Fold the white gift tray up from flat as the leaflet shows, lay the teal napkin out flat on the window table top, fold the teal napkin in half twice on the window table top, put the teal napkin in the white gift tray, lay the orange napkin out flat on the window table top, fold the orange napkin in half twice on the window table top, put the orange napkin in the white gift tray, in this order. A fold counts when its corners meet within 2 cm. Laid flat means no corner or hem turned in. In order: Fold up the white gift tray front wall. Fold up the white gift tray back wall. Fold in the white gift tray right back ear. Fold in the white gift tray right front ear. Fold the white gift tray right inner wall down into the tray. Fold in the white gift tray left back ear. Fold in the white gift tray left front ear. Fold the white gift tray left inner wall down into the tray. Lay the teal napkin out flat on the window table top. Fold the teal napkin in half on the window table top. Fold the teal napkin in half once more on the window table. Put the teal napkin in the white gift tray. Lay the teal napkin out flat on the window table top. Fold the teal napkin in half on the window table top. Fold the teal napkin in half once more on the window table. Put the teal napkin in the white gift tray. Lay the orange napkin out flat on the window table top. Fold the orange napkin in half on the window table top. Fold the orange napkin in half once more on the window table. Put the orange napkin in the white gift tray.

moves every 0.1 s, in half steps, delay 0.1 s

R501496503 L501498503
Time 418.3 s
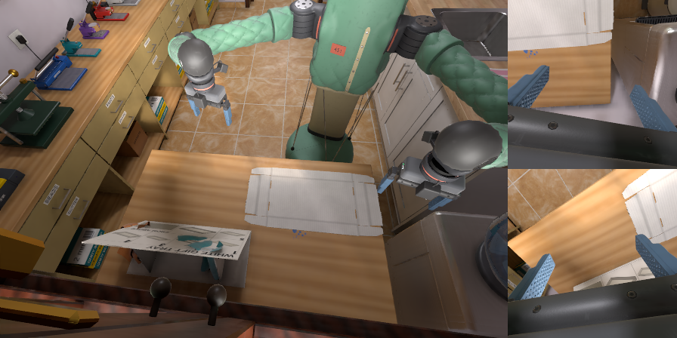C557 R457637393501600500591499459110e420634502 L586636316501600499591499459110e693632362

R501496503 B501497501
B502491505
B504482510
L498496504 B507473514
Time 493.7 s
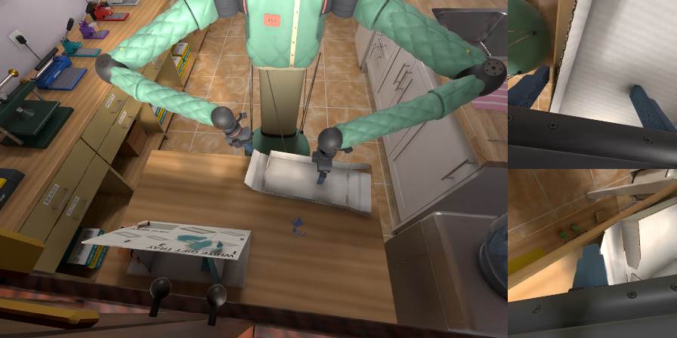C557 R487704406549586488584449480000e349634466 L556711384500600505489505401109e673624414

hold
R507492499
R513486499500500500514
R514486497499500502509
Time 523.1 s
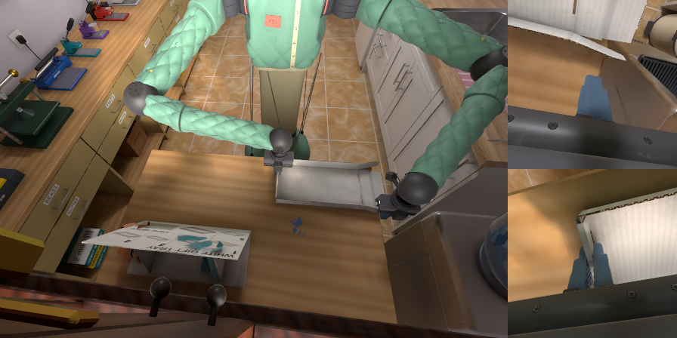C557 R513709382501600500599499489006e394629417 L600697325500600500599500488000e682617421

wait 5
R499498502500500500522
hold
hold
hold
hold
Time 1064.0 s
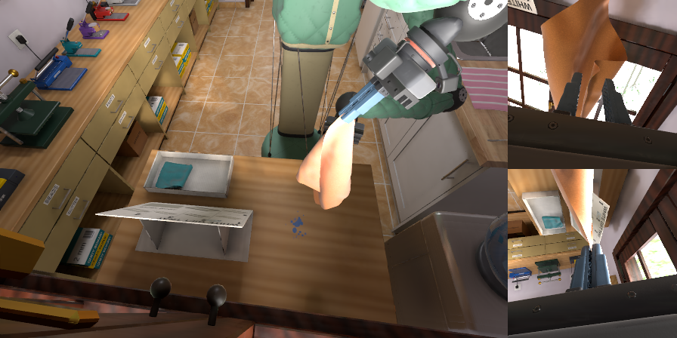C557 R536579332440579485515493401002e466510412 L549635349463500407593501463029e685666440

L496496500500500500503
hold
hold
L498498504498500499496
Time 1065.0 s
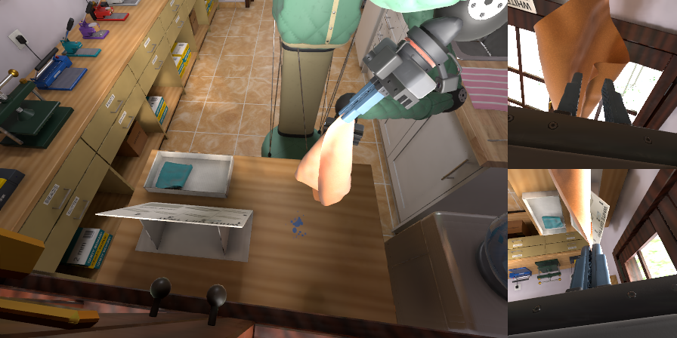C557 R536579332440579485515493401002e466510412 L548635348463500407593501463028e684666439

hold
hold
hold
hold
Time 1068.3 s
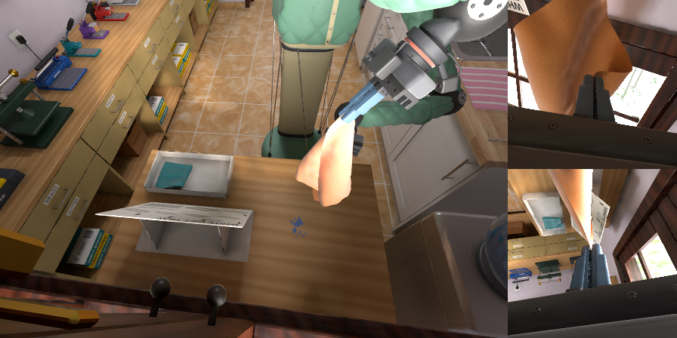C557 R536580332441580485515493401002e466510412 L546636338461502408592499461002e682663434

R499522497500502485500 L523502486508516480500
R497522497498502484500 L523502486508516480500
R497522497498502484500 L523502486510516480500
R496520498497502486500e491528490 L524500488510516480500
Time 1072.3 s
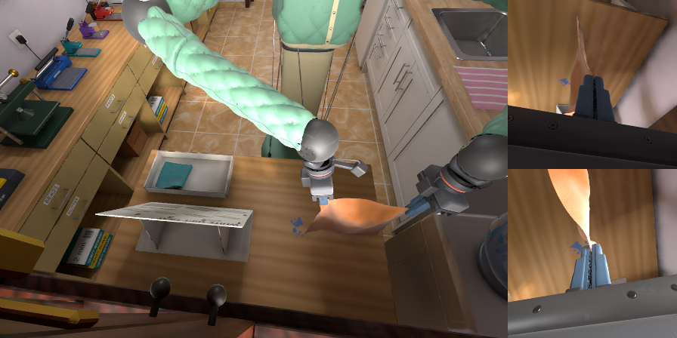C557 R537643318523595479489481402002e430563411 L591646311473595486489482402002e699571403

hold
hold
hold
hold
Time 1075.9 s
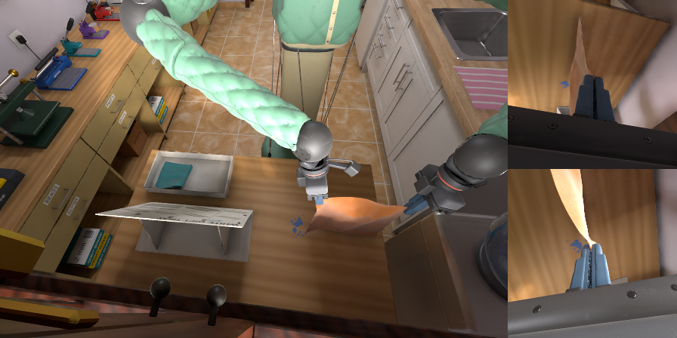C557 R536646319523595477489479403002e428564412 L592650313473595484489480403002e701572404

R499520530491496479500 L502520527494500500500
R500518528491496479500 L500520528493500501500
R502520527491494479500e475548518 L501520524493500501500
R501524529490494481500 L503524525494500500500
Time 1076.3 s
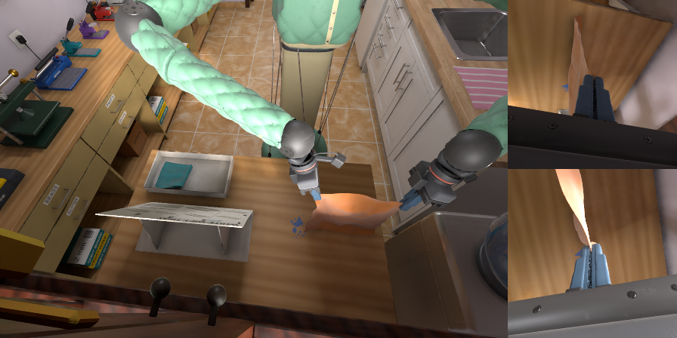C557 R536651325537589473489475404002e420571418 L593654318472594479489475404002e704573407

R502534538487496484500 L505532536492500499500
R504544549486496488500 L506546548487500499500
R505550556485496490500e479546520 L506550554485500500500e516524515
R505548556485496490500 L504546553486498498500
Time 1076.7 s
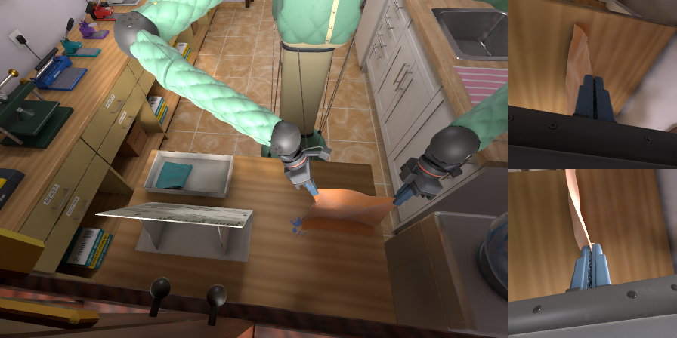C557 R537659333548581466489467406002e412580424 L595663326472592472489468406002e709576411

R505550558484496491500 L506544554486498498500
R505548558484498491500 L506546554486500498500
R506552561484498496500 L505552556486500498500
R507556563483500500500e489570526 L506556559483498500500
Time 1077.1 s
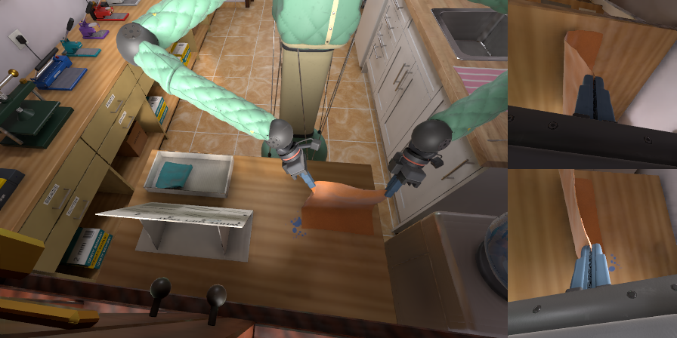C557 R538670345553574458489457410002e406590431 L596674337474589462489459410002e714581416

R509558564482500501500 L507556563483498500500
R509556562484500502500 L508552561483498500500
R508556561484500502500e496604548 L505550558483500500500e508544518
R505554558485500500500e498614559 L502548555483500500500
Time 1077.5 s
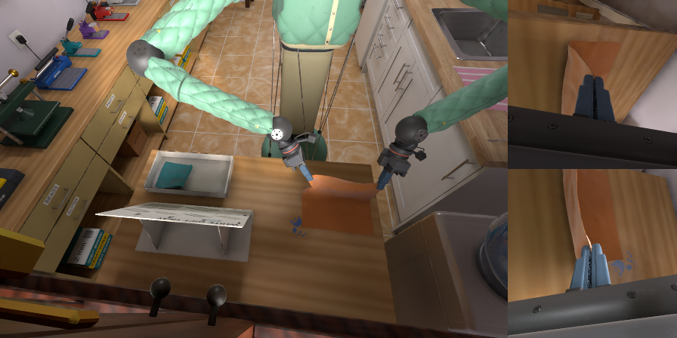C557 R540683358552569450490447416002e403606438 L598686349475584451490448415002e718590422

R503550557482502501500e500612565 L505542552483498500500
R505544556481502503500e504606564 L507540552483498500500
R507538552481502503500e508600566 L508534551483498500500
R506536548483502504500e511588563 L504530549483498500500
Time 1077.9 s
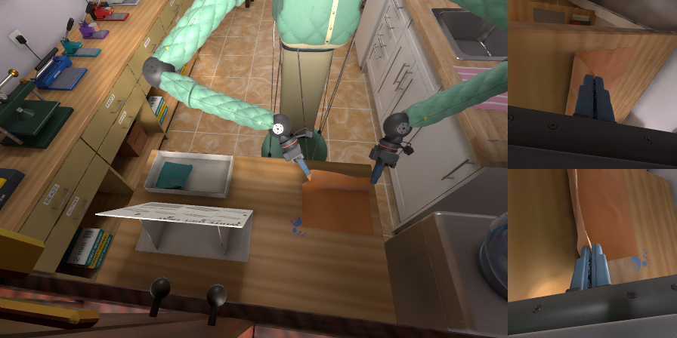C557 R541693370550564442491437423002e402630453 L599695360475577441491438422002e721599428

R505538552483502504500 L505532552481498499500
R505536552481504503500e515580569 L505530552480498501500
R506530548483504504500e519580570 L505526545485498500500
R504520538488504504500e519570564 L503518536487496499500
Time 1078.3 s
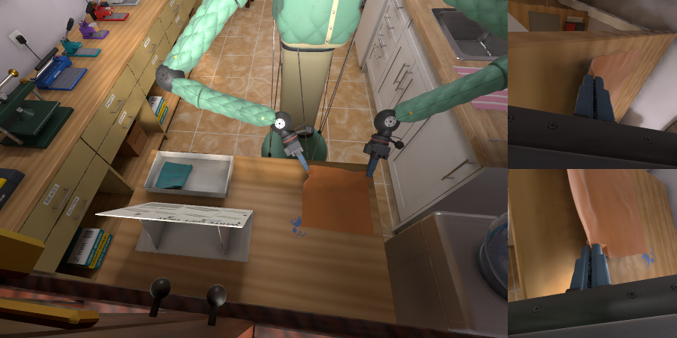C557 R543702381548558434491428431002e403647467 L601702371476569432492428431002e724608434

R500516532490504504500e520562562 L502514533489496500500
R501516530490504504500e520558562 L501512530490498498500
R501514530490504503500e524558564 L502512531490498498500
R500514532490504503500e525556566 L502512531490498498500
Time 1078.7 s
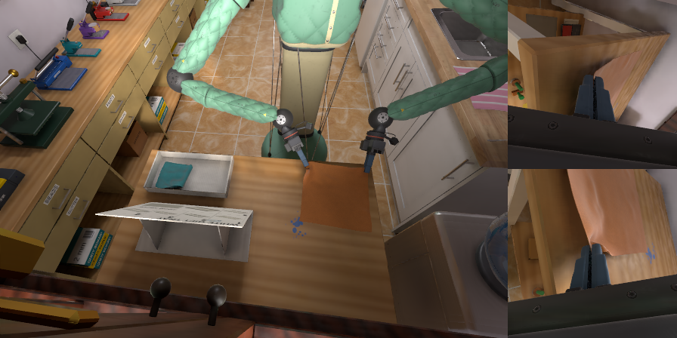C557 R544705387544554428492423437002e407661482 L601706377478564426493423436002e724613437

R499508523492502503500e520540547 L502506522492498499500
R500502511
hold
hold
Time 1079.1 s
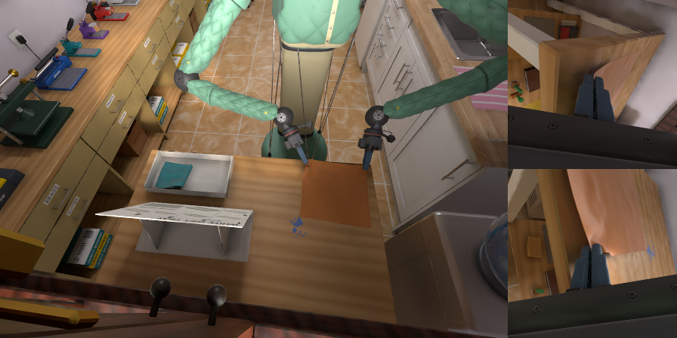C557 R544707391542552426493420440002e410669492 L602707381479561423493421439002e724617439

L499498502
hold
hold
L501496503
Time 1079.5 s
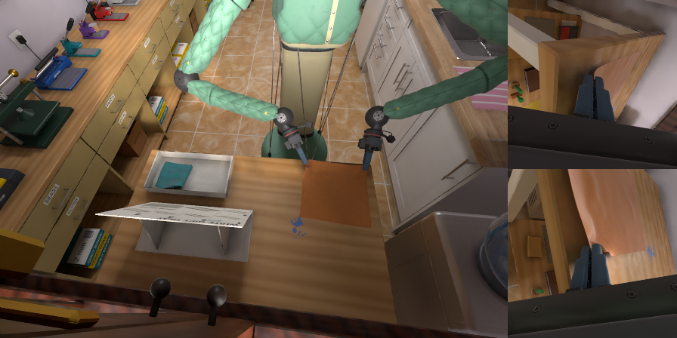C557 R544707391542552426493420440002e410669492 L602708381479561423493421439002e724617439

hold
hold
hold
R499496502500500500514e506504502 L498496504500500500514
R498494504500500500511 L498496504500500500511
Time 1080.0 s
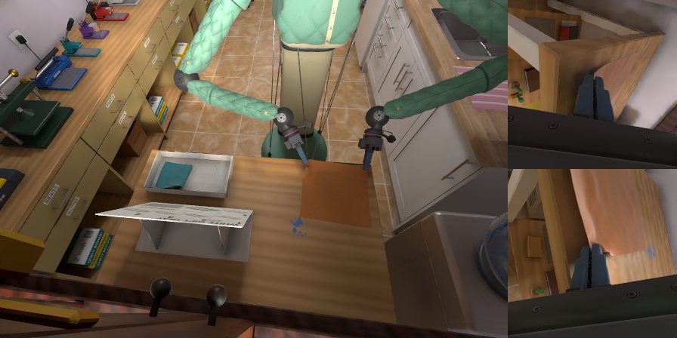C557 R544707391542552426493420440002e410669492 L602708381479561423493421439002e724617439

R498492504e510512513
L498496504
R498494510e510516519 L500494511
R493494517498500499503 L501494520500500500503
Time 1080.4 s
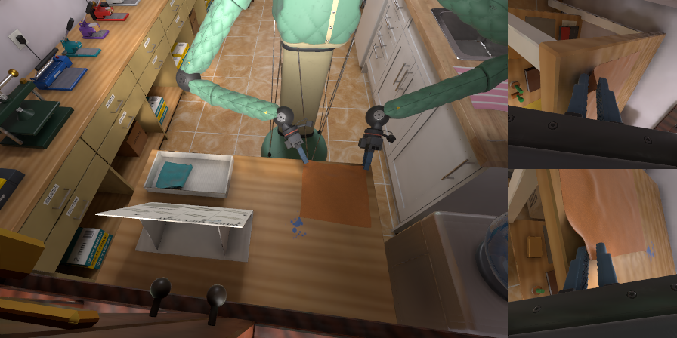C557 R544706391542552426493420440013e412671495 L602707381479561423493421439013e724616440

R494494521e506514528 L501496524
R494492521 L501494524500500500505
R495488522e507512525 L502490522
R496484520500502500504e507512525 L500484522
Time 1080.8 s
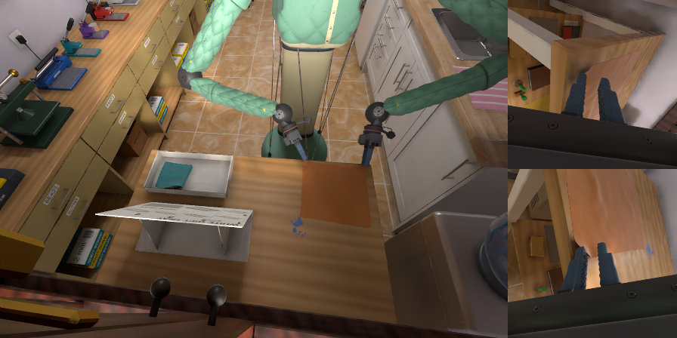C557 R543705395542552426493420440016e412673501 L603706386479561423493421439018e726616441

R496482520e508512523 L501480520
R497478518502500501503e508510518 L501478518500500500505
R498472506507504505500e520516504 L501470509505498498500
R501464492512510507500e536524486 L500462500510498496500
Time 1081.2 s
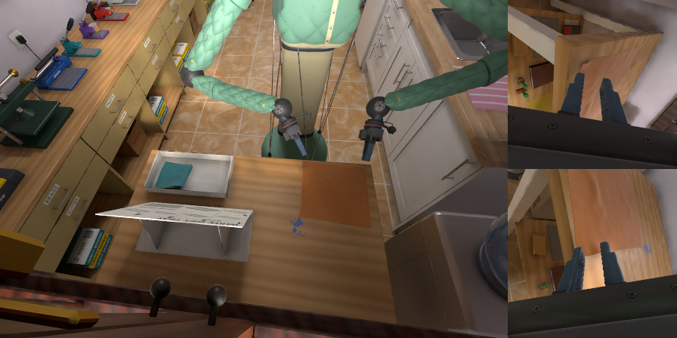C557 R542701399541553426493421439023e413675507 L603703389479561424493421438023e727615443

R502460486516512509500 L501458492515498495500
R500460483516512509505 L499456491516496493505
R502458486516512509500 L499456491516496493500e496466477
R500460485518510509500 L497458490515496495500
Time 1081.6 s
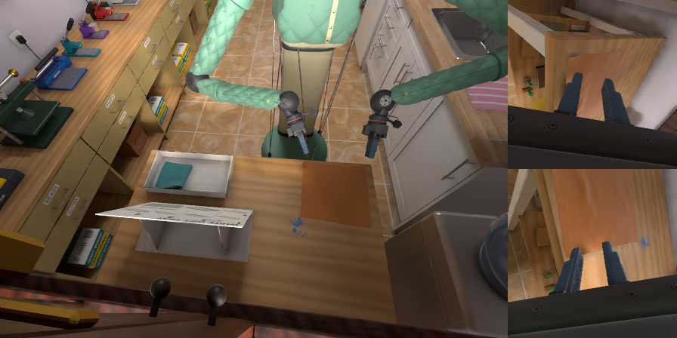C557 R543694395532564430492428431028e420679502 L604694388484570430492429430028e728609441

R498468473522508509500 L493466475519498495500
R495478459526508511503 L488478461524498495503
R494484450528508511500e538492407 L486484449526498493500
R492484449528508511500 L486486449526500493500
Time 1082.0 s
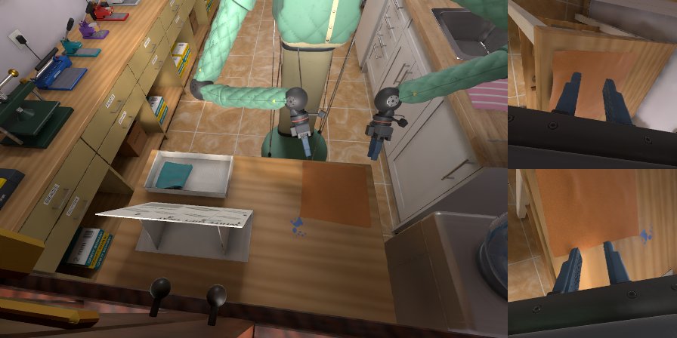C557 R543688388522577440492440420031e427679488 L602688381487580442491440420031e726603435

R494482450528506511500 L488482450526500495500
R495480453528506511500e544482412 L487480452526500495500e468468450
R496482455528506511500 L488480456526498493500
R495482455528508511504 L485480453526498493504
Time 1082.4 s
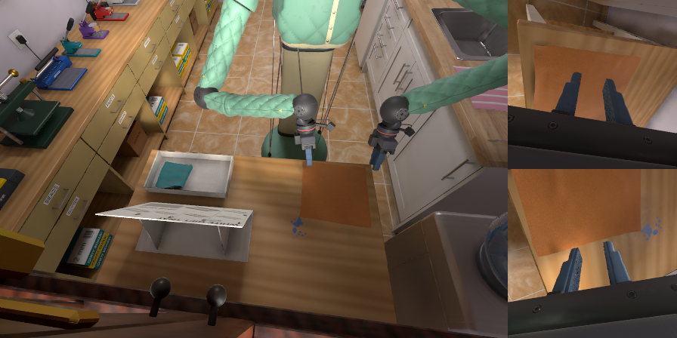C557 R542685377513589456492457410031e434677470 L600686370491590458489457410031e721597426

R494482450528508511500 L485480453526500493500
R495480448528506511505e547470422 L485480453526500495505
R497478449528506511500 L486480454526498495500
R496478455524506510500 L489482459524498495500
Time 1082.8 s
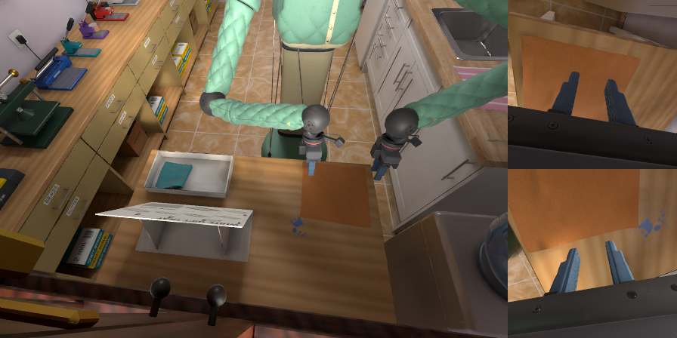C557 R541682365503597476490476403036e444672454 L597682359495597477488476404036e713592417

R497484475515504506500 L490486477515500495500
hold
hold
L500496504
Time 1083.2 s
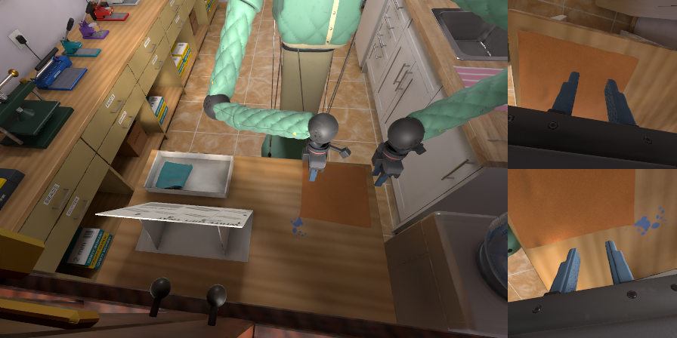C557 R541680360499599485489485402036e450668446 L596680354497599486488486402036e708590412

R500500500500500500500 L500498500
R497508490502500501500 L498506488502500501500
R495514481504500500500 L496514477504500500500
R490522470507500499500 L492522467507500499500
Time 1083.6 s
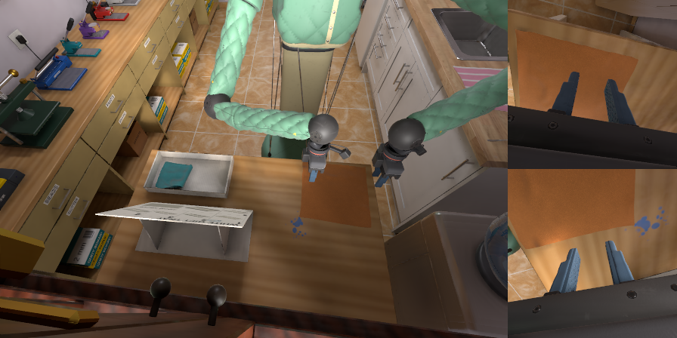C557 R541681359499599486489486402036e451668445 L596681352497599487488487402036e707590411

R488526465510500497500 L489526457509500499500
R487528462510500497500e516488476 L491526453510500497500e455514467
R488530461509500499500 L495526455510500497500
R489530459509500499500 L494524457507500499500
